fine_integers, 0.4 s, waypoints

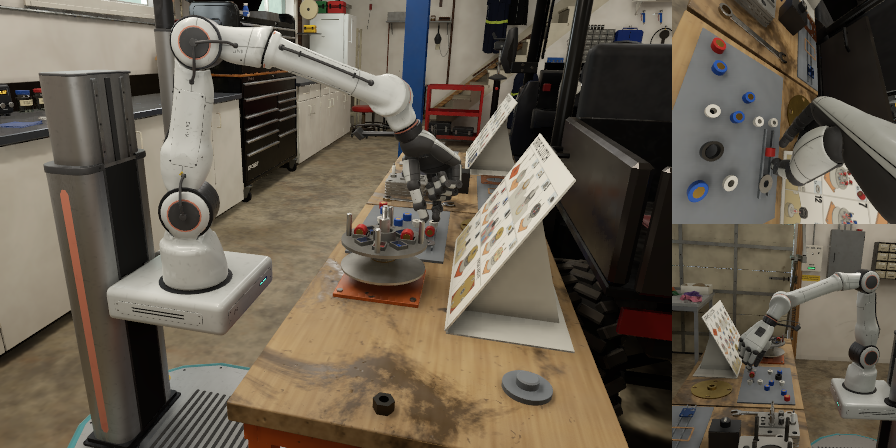R 589 176 58, 20 -32 -93, 52 83 -18, 11, tips 22 43 176, 22 90 179, 9 62 105, -14 57 94, -30 56 84. Base. Camera 647 -954 419, -23 91 -33, 97 25 1
58893,17598,5788,7427,27357,-3812,1147,2174,4314,17640,2216,9017,17851,874,6167,10543,-1407,5712,9375,-3038,5567,8441,0,0,0

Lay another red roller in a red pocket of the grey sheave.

59009,17549,5245,2694,30334,-1073,1084,2167,4329,17638,2172,9077,17838,848,6189,10542,-1451,5665,9322,-2974,5533,8396,9,6,2
